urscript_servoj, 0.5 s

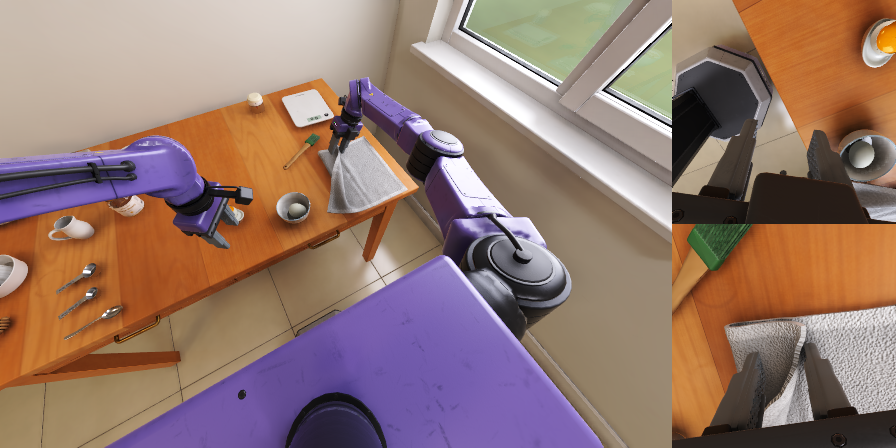R joints 73 33 108 35 67 93 -30, 669 -335 793, 9 33 -94, 0 -94 -33, 36. L joints 142 20 44 115 -29 -68 134, 418 80 942, 0 0 -100, 81 -58 0, 47. Torso joints 692. Camera 107 -31 1389, 42 -23 -88, -47 -88 0
servoj([1.2698, 0.5715, 1.8792, 0.6063, 1.1689, 1.6241, -0.5156]) # right
rq_move(157) # right
servoj([2.4762, 0.3501, 0.7739, 1.9999, -0.5074, -1.1805, 2.3437]) # left
rq_move(127) # left
set_torso([0.692])

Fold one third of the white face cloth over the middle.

servoj([1.2971, 0.7373, 1.8479, 0.9479, 1.0869, 1.6717, -0.2051]) # right
rq_move(165) # right
servoj([2.4778, 0.3498, 0.7744, 2.0016, -0.5072, -1.1802, 2.3450]) # left
